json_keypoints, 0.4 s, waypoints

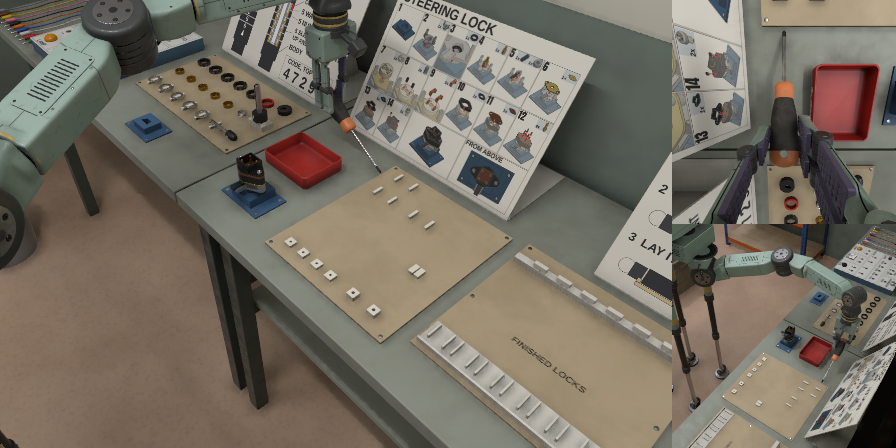R 895 -12 102, -1 -4 -100, -99 12 0, 32. Base. Camera 154 -678 682, 55 49 -68, 66 -75 0
{"arm": {"points": [895.6, -7.7, 221.6, 920.5, -15.4, 101.6, 869.3, -9.4, 101.7]}, "base": [0.0, 0.0, 0.000]}

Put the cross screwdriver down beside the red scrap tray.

{"arm": {"points": [897.1, 8.2, 169.8, 919.4, 5.3, 49.7, 873.9, 10.6, 49.9]}, "base": [-0.1, 0.0, 0.000]}
